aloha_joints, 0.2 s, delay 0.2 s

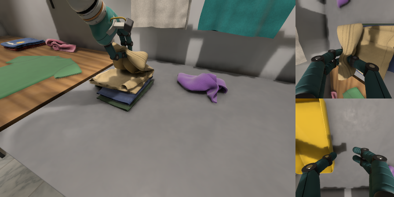R joints 90 76 -79 118 96 -80 -29, 402 -240 962, 0 0 -100, 0 100 0, 39, tips 0 -29 146, 12 27 147, -12 27 147. L joints 63 76 -66 117 -140 58 -108, 541 287 913, 66 0 -75, -75 0 -66, 2, tips 0 9 143, 12 -11 146, -12 -9 146. Torso joints 479. Base. Head 25 38. Camera 186 37 1046, 71 33 -62, 42 -91 0
[1.099, 1.326, -1.156, 2.050, -2.440, 1.017, -1.881, 0.01, 0.000, 0.009, 0.143, 0.012, -0.011, 0.146, -0.012, -0.009, 0.146, 1.579, 1.325, -1.386, 2.065, 1.673, -1.401, -0.498, 0.31, 0.000, -0.029, 0.146, 0.012, 0.027, 0.147, -0.012, 0.027, 0.147, 0.479, 0.000, 0.000, 0.000, 0.438, 0.663]

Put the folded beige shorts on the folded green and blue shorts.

[0.994, 1.340, -1.159, 2.129, -2.623, 1.011, -1.767, 0.00, 0.000, -0.001, 0.139, 0.012, -0.001, 0.142, -0.012, 0.000, 0.142, 1.579, 1.325, -1.386, 2.065, 1.672, -1.402, -0.497, 0.31, 0.000, -0.028, 0.146, 0.012, 0.027, 0.147, -0.012, 0.027, 0.147, 0.479, 0.000, 0.000, 0.000, 0.437, 0.663]
